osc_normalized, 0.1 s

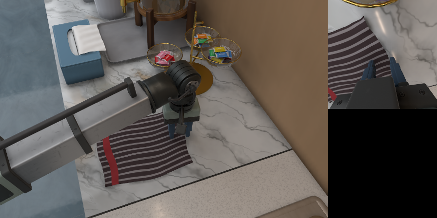R 484 624 25, 0 0 -100, 84 54 0, 36. Camera 658 142 737, -27 58 -77, 90 43 0

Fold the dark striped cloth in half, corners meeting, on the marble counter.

[0.001, 0.004, -0.020, -0.005, 0.006, 0.045, 0.23]
